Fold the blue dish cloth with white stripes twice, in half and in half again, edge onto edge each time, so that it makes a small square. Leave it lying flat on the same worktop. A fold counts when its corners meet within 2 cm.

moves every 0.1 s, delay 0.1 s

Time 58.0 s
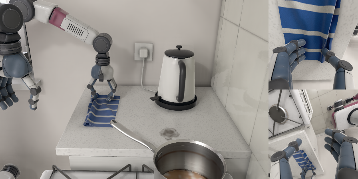C525 R418584410501600500405501530060t500460645i523538647m500538647r477538647e368526348 L464623499494600500400494504042t500531645i523471646m500471646r477471646e396531504

Lt500499500
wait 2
L499503500500500499500
L499504500500500498500m500499501r500499501
L499503500500500498500
Li500499501
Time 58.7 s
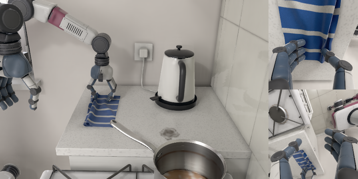C525 R418584410501600500405501530060t500460645i523538647m500538647r477538647e368526348 L464623499496600500400496504042t500531645i523471646m500471646r477471646e395530504

hold
hold
L500500500500500500500
Li500499500
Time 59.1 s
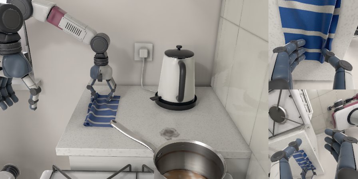C525 R418585410500600500405500530060t500460645i523538647m500538647r477538647e368526348 L464623499498600500400498504042t500531645i523471647m500471647r477471647e394529504

Lm500499500r500499500
Lm500500499
Li500501500
Lt500508500i500493500m500493500r500493500
Lt500515500i500486499m500485500r500484499
Li500486500r500483499
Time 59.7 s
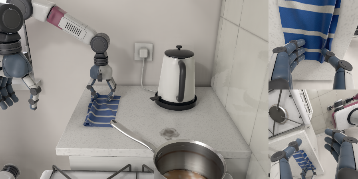C525 R418584410501600500405501530060t500460645i523538647m500538647r477538647e368526348 L464623499498600500400498504043t500531645i523471647m500471646r477470647e394529504

Li500491500r500486499
Lr500496500
Lr500501500
Lt500502500
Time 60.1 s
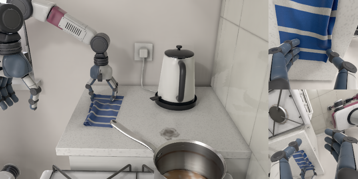C525 R418584410501600500405501530060t500460645i523538647m500538647r477538647e368526348 L464623499498600500400498504070t500544645i523457647m500456646r477454646e394529504

Lt500502500r500502500
Lt500502500
Lt500502500
Lt500502500i500499500
Lt500502500
hold
L500497500
L500492499500500501500i500498499
L500489497i500499500
